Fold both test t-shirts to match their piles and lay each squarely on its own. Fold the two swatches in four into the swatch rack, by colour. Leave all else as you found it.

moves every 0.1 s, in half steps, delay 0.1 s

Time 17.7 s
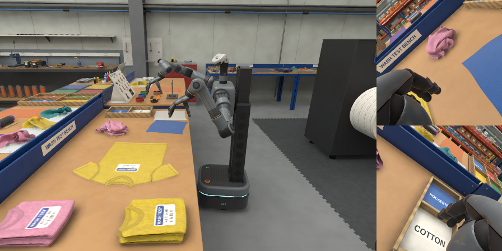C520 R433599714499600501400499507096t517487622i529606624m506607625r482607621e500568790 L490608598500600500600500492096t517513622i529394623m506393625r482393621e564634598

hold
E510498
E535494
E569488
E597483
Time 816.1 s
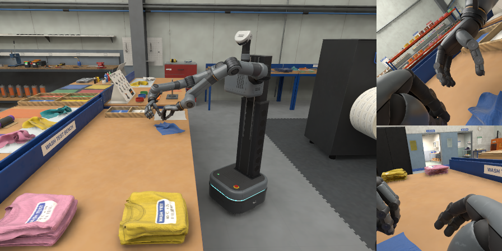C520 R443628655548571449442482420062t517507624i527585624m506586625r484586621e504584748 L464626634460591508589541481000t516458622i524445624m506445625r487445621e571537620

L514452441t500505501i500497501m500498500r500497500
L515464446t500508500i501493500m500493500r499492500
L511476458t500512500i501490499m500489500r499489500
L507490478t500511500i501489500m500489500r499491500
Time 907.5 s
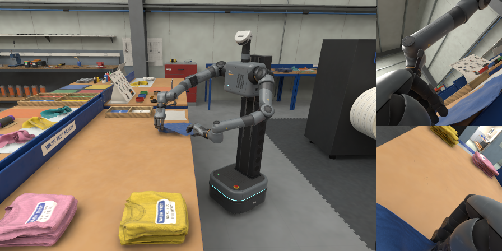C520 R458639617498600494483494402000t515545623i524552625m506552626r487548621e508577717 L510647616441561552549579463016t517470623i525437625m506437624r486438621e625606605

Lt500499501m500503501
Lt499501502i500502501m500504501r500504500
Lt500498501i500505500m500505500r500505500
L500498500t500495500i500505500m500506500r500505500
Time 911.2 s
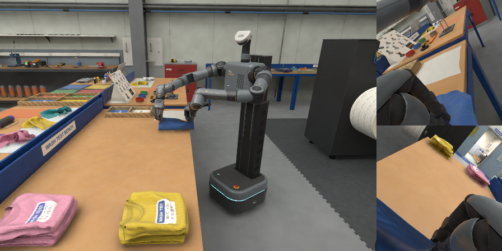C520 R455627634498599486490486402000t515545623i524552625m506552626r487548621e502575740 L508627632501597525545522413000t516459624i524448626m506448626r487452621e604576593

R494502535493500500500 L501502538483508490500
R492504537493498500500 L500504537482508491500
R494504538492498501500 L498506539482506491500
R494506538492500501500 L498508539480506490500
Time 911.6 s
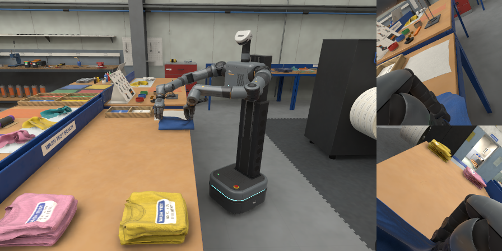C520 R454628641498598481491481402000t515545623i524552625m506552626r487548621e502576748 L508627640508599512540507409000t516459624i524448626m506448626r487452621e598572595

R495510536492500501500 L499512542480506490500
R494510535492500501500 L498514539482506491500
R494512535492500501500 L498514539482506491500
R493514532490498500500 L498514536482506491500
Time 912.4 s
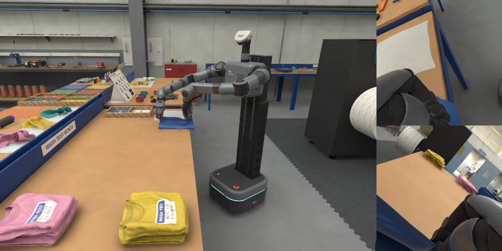C520 R453633655496595469492469405000t514545623i524552625m506552626r487548621e505581763 L506633654520596483532477408000t516458624i524448626m506448626r487453620e583568604

R495524526490498500500 L500528530484502495500
R495526526490500500500 L500530527484502495500
R494524525490500500500 L499528524485502494500
R496522519492500501500 L502524521489502494500
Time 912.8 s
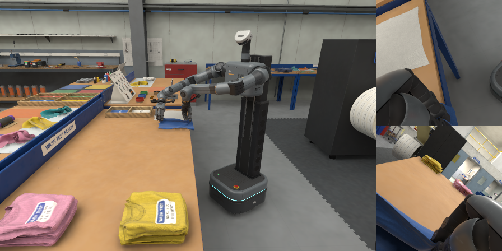C520 R453638661497592462493462408000t514545623i524552625m506552626r487548621e508585768 L506638659524593471530464411000t516458624i524448626m506448626r487454620e577568611

R496516512494500501500 L502516514492502497500
R498508506e500500503 L502510507
Le496494502
R497498500
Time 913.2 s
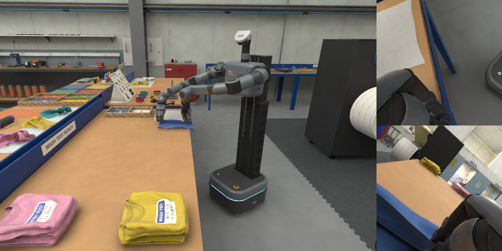C520 R453641663496591459494459409000t514545623i524552625m506552626r487548621e510588769 L505641662525590466528459413000t516458624i524448626m506448626r487454620e574568615

hold
hold
R500498500 L501498498
R502496497 L500498497
L500498497
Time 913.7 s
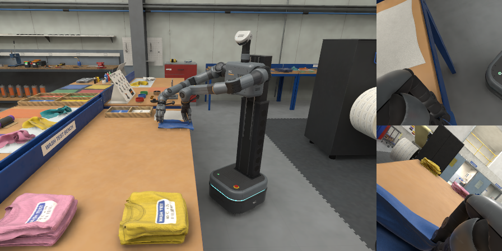C520 R453641663496591459494459409000t514545623i524552625m506552626r487548621e510588769 L505640661525591466528459413000t516458624i524448626m506448626r487453620e573567615

hold
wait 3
Rt506528486i498482492m500490494r500502500 Lt505471485i498519491m500509494r500496501
Rt504507496i500497498m500504498r499507500 Lt502491495i500503498m500495498r499488502
Rt502482500i502517500m500520500r498527502 Lt501516500i502484500m500478501r498480501
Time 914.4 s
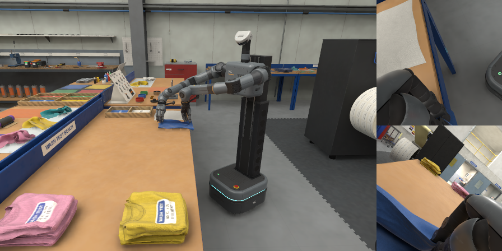C520 R453641662496591459494459409000t514545623i524552625m506552626r487548621e509587769 L505640661525591466528460413000t516458624i524447626m506448626r487453621e573567615

Rt503477501i502521500m500521499r497529501 Lt501525500i502479499m500478499r498478501
Rt503471500i502520499m500516498r498519499 Lt501527501i502479499m500483499r499484499
Rt501484500i501512499m500509499r499506498 Lt500514500r499490499
Rt500494500m500504500r500500499 Lt500504500i500496500m500498500r499494499
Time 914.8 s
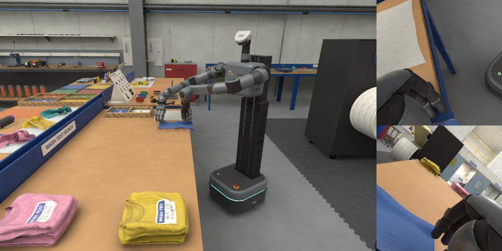C520 R453641662496591459494459409031t517524624i526571625m506572625r485576622e509587769 L505640661525591466528460413035t517479623i526428625m506426625r485430622e573567615

Ri500501500
Lt500499500
hold
hold
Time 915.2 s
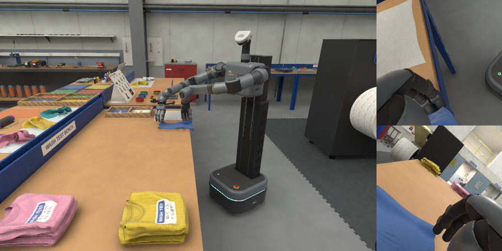C520 R453641662496591459494459409042t517518624i526576625m506576625r485576621e510587769 L505640661525591466528460413042t517483623i526424625m506424625r485424621e573567615

hold
R500498503 L501500506
R498496509 L500498510
R496496515 L501496516
R497498518 L501496518
R496498519 L503496520
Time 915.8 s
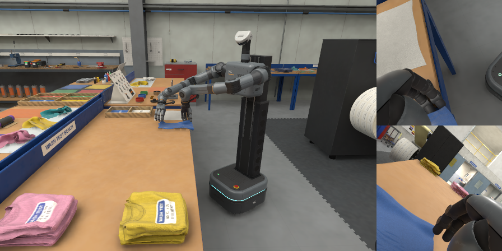C520 R452640664496591459494459409042t517518624i526576625m506576625r485576621e510587770 L505640663525591466528460413042t517482623i526424625m506424625r485424621e573567616

R494496518 L503496520
R495496514 L501498516
R497498510 L500498510
L501498506
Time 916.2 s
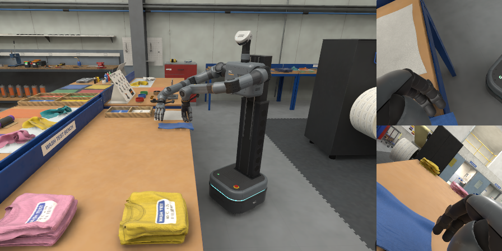C520 R451639668496591459494459409042t517518624i526576625m506576625r485576621e510587773 L506639667525591466528460413042t517482623i526424625m506424625r485424621e572567617

hold
R500498500
hold
hold
hold
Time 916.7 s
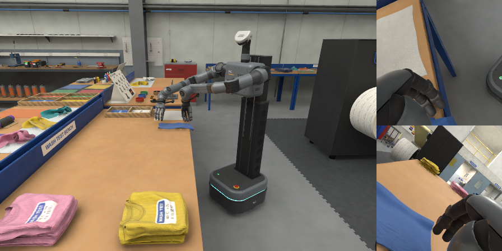C520 R451639668496591459494459409042t517518624i526576625m506576625r485576621e511587773 L506639668525591466528460413042t517482623i526424625m506424625r485424621e572567617

R502490504500502500500 L502492497504498501500
R503480510501506498500t500499500i500501500r500501500 L505480496510494503500t500501500
R505470516500510497500 L510470493517490508500
R509462522500514497500m500501500 L514468491521490508500i500499500m500499500r500499500
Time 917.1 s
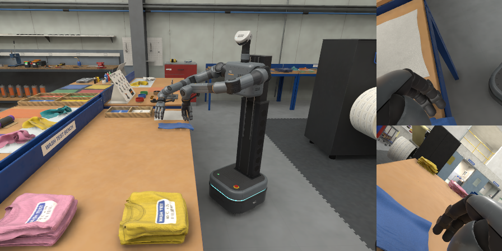C520 R451636670496591459489459409042t517517624i526576625m506576625r485577621e511584777 L506636667524593473533467412042t517483623i526424625m506424625r485424621e575567613

R510464523500516497500 L514472488523488510500
R513472522498516496500i500501500 L514476485523486510500
R518478523495516496500e510458540 L513482482523484510500
R524482525495516496500t500499500m500501500r500501500 L514488478523482512500t500501500
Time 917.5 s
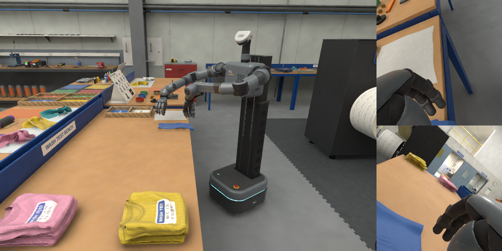C520 R454629675493591459479458412043t517517624i526577625m506577625r485577621e512578784 L509631665519598490542482411043t517483623i526423625m506423625r485423621e582568605

R530486527497518498500 L515492474522482514500
R537486528497518498500 L514492471522482514500i500499500m500499500r500499500
R545484524494516498500 L513492470522482514500
R550488520492516497500i500501500 L511494468522482514500e560508470
